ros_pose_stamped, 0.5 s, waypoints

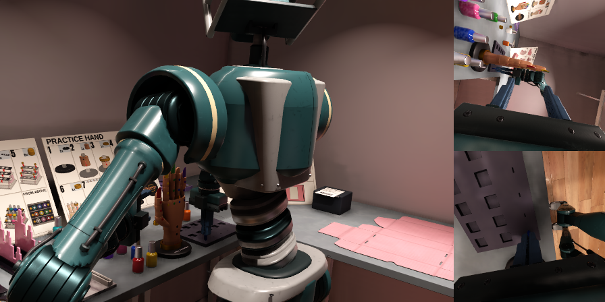R 318 -233 43, 0 0 -100, -100 -2 0, 2. L 290 44 183, 38 -93 0, 0 0 100, 56. Base. Camera -479 772 527, 58 -79 -18, -79 -60 7
right_pose: {position: {x: 0.3183, y: -0.2329, z: 0.0426}, orientation: {x: -0.715, y: 0.699, z: 0.002, w: 0.001}}
right_gripper: {position: 0.0022}
left_pose: {position: {x: 0.2904, y: 0.0441, z: 0.1828}, orientation: {x: 0.693, y: 0.137, z: 0.136, w: 0.694}}
left_gripper: {position: 0.0557}
base: {forward: 0.0000, left: 0.0000, turn_left: 0.000}

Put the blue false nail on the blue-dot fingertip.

right_pose: {position: {x: 0.3191, y: -0.2333, z: 0.0551}, orientation: {x: -0.715, y: 0.699, z: 0.001, w: 0.001}}
right_gripper: {position: 0.0035}
left_pose: {position: {x: 0.2906, y: 0.0443, z: 0.1826}, orientation: {x: 0.693, y: 0.137, z: 0.136, w: 0.695}}
